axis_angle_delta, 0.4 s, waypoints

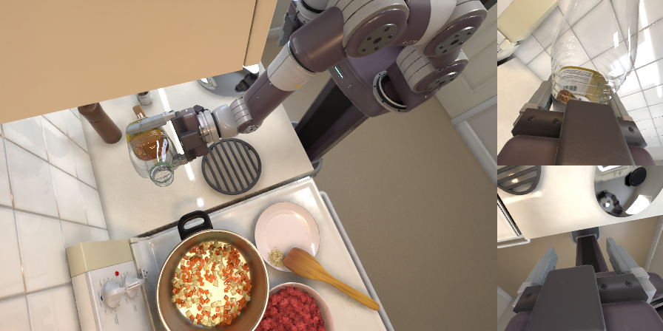R 287 12 224, 0 0 -100, 0 -100 0, 94. L 694 144 214, 99 -1 -12, 8 -70 71, 80. Camera 643 380 706, -26 -25 -93, -91 38 16

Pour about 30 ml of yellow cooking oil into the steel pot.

right position: 0.0 0.1 0.0; rotation: 0.11 -0.99 0.03 0.1
left position: -0.7 4.2 0.2; rotation: -0.98 -0.14 0.15 16.5; gripper: 7.1
